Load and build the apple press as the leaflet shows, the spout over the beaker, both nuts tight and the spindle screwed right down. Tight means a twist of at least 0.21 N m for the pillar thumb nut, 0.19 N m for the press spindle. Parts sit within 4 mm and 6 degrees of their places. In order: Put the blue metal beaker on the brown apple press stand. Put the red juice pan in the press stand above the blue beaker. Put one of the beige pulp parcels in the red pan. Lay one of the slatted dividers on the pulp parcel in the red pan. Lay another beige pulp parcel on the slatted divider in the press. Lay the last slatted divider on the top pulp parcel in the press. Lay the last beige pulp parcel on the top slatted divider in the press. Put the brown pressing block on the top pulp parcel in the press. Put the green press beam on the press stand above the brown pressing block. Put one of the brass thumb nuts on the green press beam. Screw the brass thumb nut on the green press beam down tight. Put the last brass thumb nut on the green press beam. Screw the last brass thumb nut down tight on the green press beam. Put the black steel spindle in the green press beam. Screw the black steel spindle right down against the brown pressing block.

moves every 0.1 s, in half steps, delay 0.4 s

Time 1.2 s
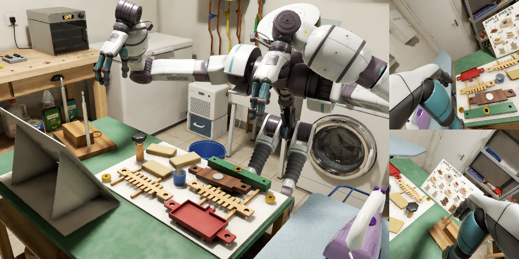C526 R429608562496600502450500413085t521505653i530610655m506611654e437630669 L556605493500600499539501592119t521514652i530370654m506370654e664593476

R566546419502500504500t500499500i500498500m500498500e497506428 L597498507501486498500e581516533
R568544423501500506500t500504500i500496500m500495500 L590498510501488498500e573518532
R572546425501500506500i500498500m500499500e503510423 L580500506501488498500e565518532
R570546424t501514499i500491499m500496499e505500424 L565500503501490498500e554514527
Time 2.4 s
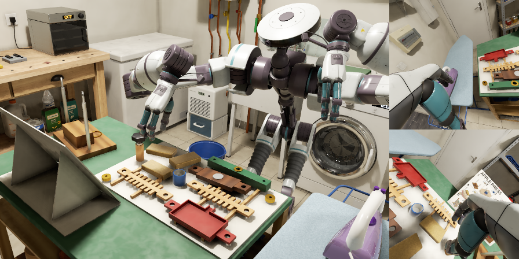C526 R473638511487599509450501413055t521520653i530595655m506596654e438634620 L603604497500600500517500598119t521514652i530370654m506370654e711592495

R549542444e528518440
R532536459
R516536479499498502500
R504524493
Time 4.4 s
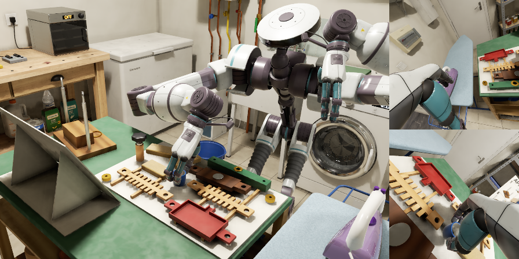C526 R493664488482598511450500413039t522528653i530588655m506587655e448642593 L603604497500600500517500598119t521514652i530370654m506370654e711592495

R500498500t501511498i500494499m500497499
R499482502t501511498i500492499m500495499
R495462504e494476501
R480450516500498500500e486468517
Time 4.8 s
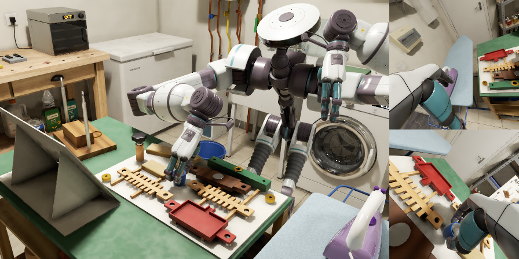C526 R493664488482598511450500413036t521530653i530586654m506587654e448642593 L603604496500600500517500598119t521514652i530370654m506370654e711592495

R461446529500494500500
R446442545500484500500t501510498i499493498m500496499
R437442554500472500500t501509498i499494498
R431442560500470500500
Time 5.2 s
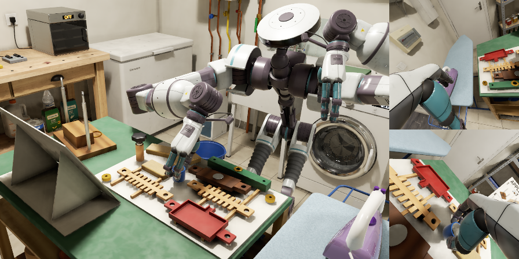C526 R492659488482598510450500413036t522530653i530586655m506586655e448640593 L603604496500600500517500598119t521514652i530370654m506370654e711592495

R429444559501472498500t501512498i500493499e468474599
R427444562501474498500t501515497i500491498m501495498e473472602
R427446566499474497500t501516497i500490498e479478604
R426454568498474499500e484482603
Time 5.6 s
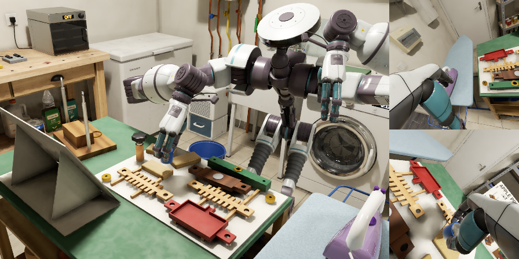C526 R480647498480598508464500407036t522529653i529585654m505586654e441634606 L603604496500600500517500598119t521514652i530370654m506370654e711592495

R421462568500476500500t501515497e489486599
R419466566501476498500t501514497i500491498e494486595
R418472565501474498500e498488593
R417480567500472500500t501513497e503490593
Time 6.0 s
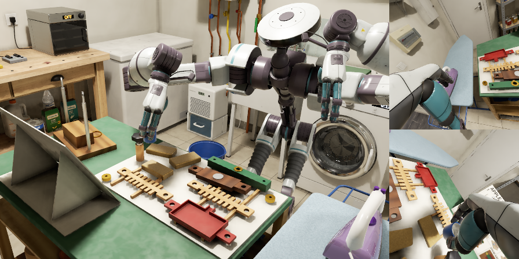C526 R465635512480598503483500401036t522530653i530585655m506586654e436629628 L603604496500600500517500598119t521514652i530370654m506370654e711592495

R416486571500472500500i499492498
R415492573501474498500m500495499
R415498573501474498500
R416502571500474500500
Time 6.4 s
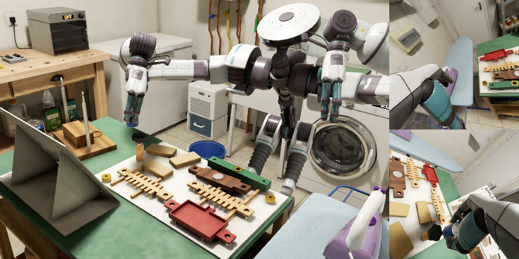C526 R447628527479598499503500400036t522530653i530585655m506586654e435626649 L603605496500600500517500598119t521514652i530370654m506370654e711592495

R417506570500474500500
R420514569503470499500
R425524565503468499500
R431542557502474501500
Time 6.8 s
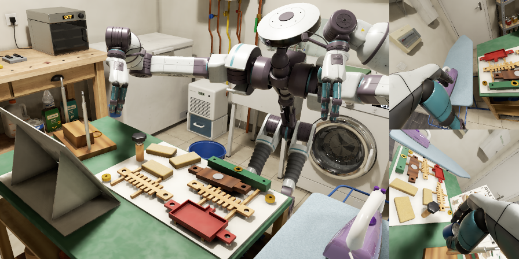C526 R429627543480598494524499403036t522530653i530585655m506586654e437624668 L603604497500600500517500598119t521514652i530370654m506370654e711592495

R438556550502482501500 L500500500
R453572538
R467582528
R481580518t500511498i500493499m500496499
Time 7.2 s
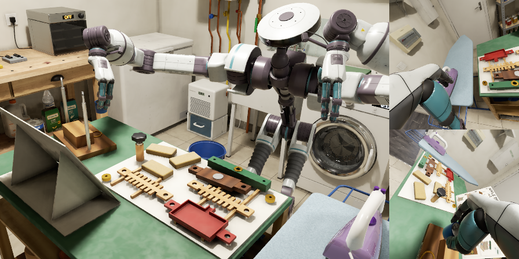C526 R413631557482598490545499411036t522530653i530585655m506586655e440623679 L603604497500600500517500598119t521514652i530370654m506370654e711592495

R491568511500500500500t500509499i500494499
R498552503t500511498i500493499
R500536500t501512497i500493498
R500518500t500508499i500495499m500497499
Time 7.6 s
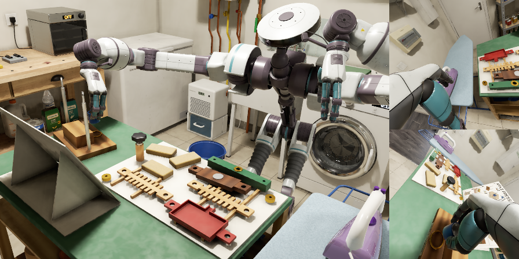C526 R403647565482598490550500413036t522530653i530585655m506586655e442622687 L603604497500600500517500598119t521514652i530370654m506370654e711592495

R500506500t500507499i500496499
Rt500508499i500495499
hold
hold
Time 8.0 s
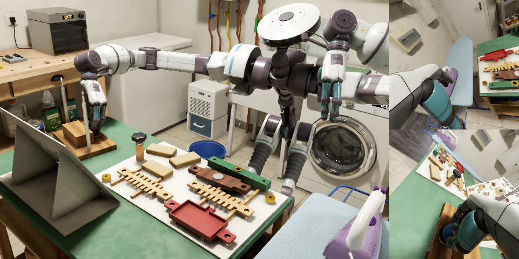C526 R403657566482598490550500413036t521529653i530585655m506586655e444622691 L603604497500600500517500598119t521514652i530370654m506370654e711592495

R502502501
R502504501502500501500
R502508501
R500510500t501508498i499496499
R500510500
R498508499
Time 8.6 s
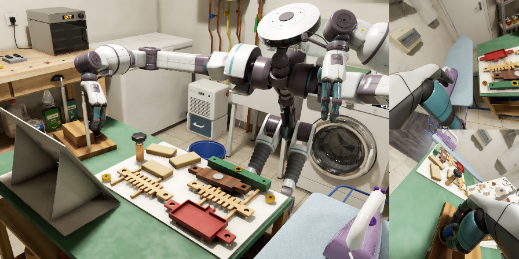C526 R403657566482598490550500413037t521529653i530585655m506586655e444621691 L603604497500600500517500598119t521514652i530370654m506370654e711592495

R498508499i500495499
R498506499t501510499i500494499m500496499
Rt501511498
Rt501513497i500492498m501495498
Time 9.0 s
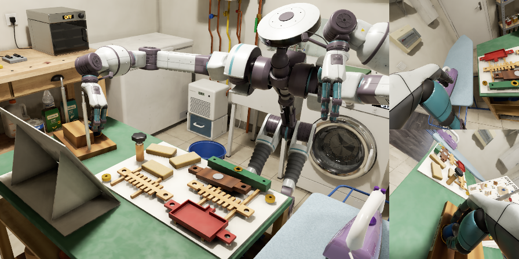C526 R403659566482598490550501413037t521529653i530586655m506586655e444622691 L603604497500600500517500598119t521514652i530370654m506370654e711592495

Rt501514497
Rt501516497i500490498m501494498
Rt501512498i500493499m500495499
Rt500504500i500498500m500498500
R501504498t500499500i500501500m500501500
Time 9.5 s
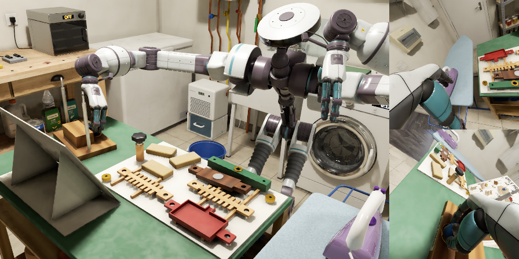C526 R403660566482598490550501413036t522529653i530585654m506586654e444622691 L603604497500600500517500598119t521514652i530370654m506370654e711592495

hold
Rt500500499i500501500m500501500
Rt500499500i500501500m500501500
Rt500497500i500504500m500503500
Rt500493500i500508500m500507500
Rt500493500i500508500m500508500
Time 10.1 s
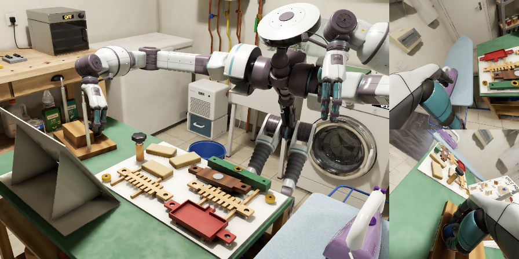C526 R403661566482598490550501413039t521527653i530586655m506587654e444622691 L603604497500600500517500598119t521514652i530370654m506370654e711592495

hold
Rt500498500
Ri500501500
hold
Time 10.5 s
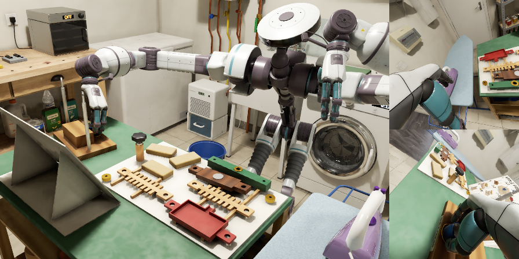C526 R403661566482598490550501413052t521521653i530594655m506594654e444622691 L603604497500600500517500598119t521514652i530370654m506370654e711592495

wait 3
R500498500
R500494500
R500488500
R500470500
R501450498t500499500i500502500m500502500
R507430493t500495500i500505500m500505500e491496484
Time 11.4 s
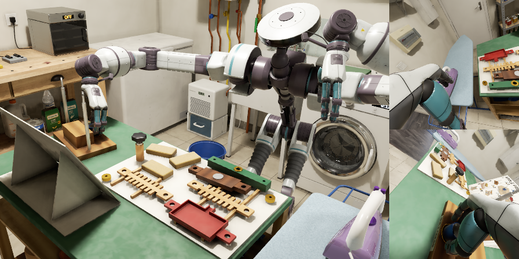C526 R403661566482598490550501413056t521520653i530596655m506596654e444622691 L603604497500600500517500598119t521514652i530370654m506370654e711592495

R516420484t500492500i500509500m500508500
R534420463500502500500t500489500i500510500m500510500
R552438441500504500500t500489500i500511500m500511500
R559462426502516497500t500489500i500511500m500511500
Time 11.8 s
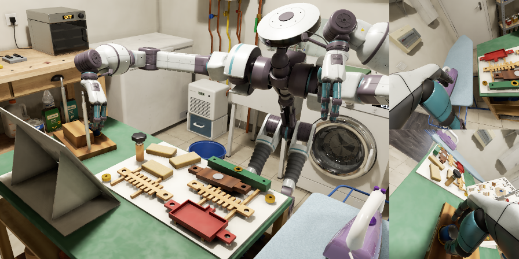C526 R403654566482598490550501413057t521519653i530596655m506597654e443622690 L603604497500600500517500598119t521514652i530370654m506370654e711592495

R562478419503528495500t500490500i500509500m500509500
R566488416502530497500t500494500
R570494417501528496500
R572496418501524496500e488508435
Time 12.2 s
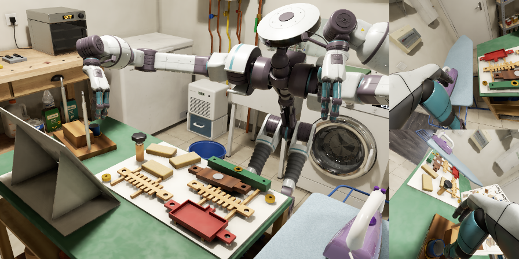C526 R410639558482598490549500413079t521508653i530608655m506608654e440623682 L603604497500600500517500598119t521514652i530370654m506370654e711592495

R570498417499522497500
R567498417499522497500
R567500417499522497500
R568500416498520496500
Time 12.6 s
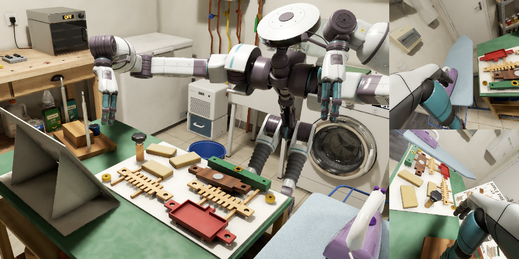C526 R425635538484599497527501404098t521499653i530617655m506617654e436627663 L603604497500600500517500598119t521514652i530370654m506370654e711592495

R574500415498520496500e501502412
R574502415499522497500
R573502416499522497500
R570506417499524497500
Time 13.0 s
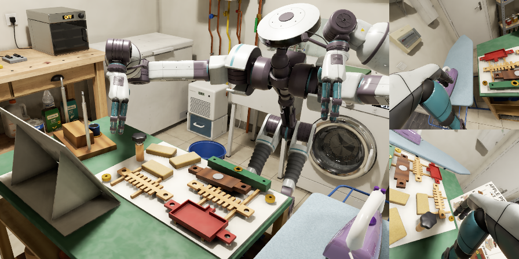C526 R438635522486599500512501401098t521499653i530617655m506617654e435628650 L603604497500600500517500598119t521514652i530370654m506370654e711592495

R568510416497524498500
R568514416497522498500e523500407
R570516417499522497500e528498404
R570518417499520497500e533502404
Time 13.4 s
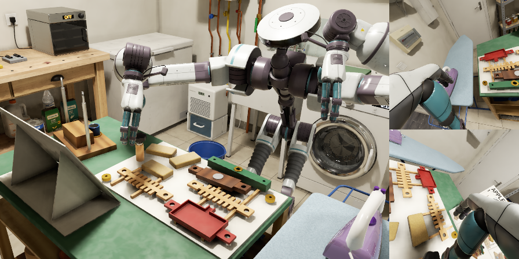C526 R456635501490599502493501400098t521499653i530617655m506617654e437629623 L603604497500600500517500598119t521514652i530370654m506370654e711592495

R573522416498520499500e537506409
R570524417497520498500e542502408
R569526419497520498500
R567530422497520498500
